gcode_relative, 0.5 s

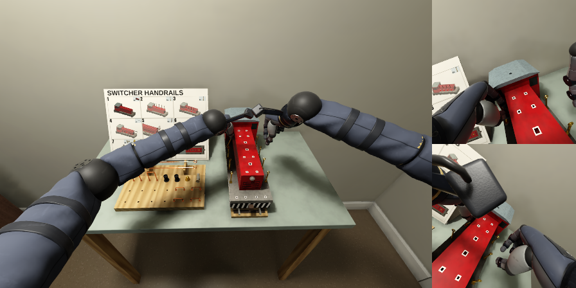R 625 -191 975, 5 5 -100, 100 0 5, 4, tips 15 32 125, 16 60 125, 6 43 74, -10 40 66, -21 39 59. L 694 -75 935, 19 -33 -93, -98 -7 -17, 0, tips 15 -41 124, 16 -55 126, 6 -43 68, -10 -41 61, -21 -40 55. Base. Camera 135 -2 1377, 76 -2 -65, -2 -100 0

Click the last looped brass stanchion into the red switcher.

T1 G91 G1 X0.3 Y-0.5 Z-0.2
T2 G91 G1 X-0.4 Y4.4 Z0.4 A-3.2 B2.5 C-0.5 S0.0
